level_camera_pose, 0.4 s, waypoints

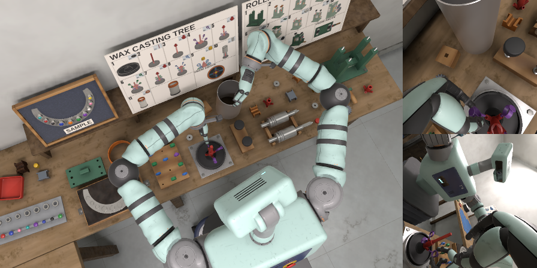R 114 1101 446, -38 87 -32, -19 -41 -89, 17, tips 13 19 105, 13 60 105, 6 37 62. L 16 1254 350, 26 73 -64, 13 -68 -72, 9, tips 13 -23 104, 13 -53 105, 6 -37 60. Base. Camera 1337, 0 96 28, 100 0 0
R529775361462587468481459411017t500500500i500500500m500500500 L504813337526573436513432428009t500500500i500500500m500500500 B500500500

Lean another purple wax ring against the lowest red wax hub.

L504814337527568432515427434000t500496499i500504499m500500501
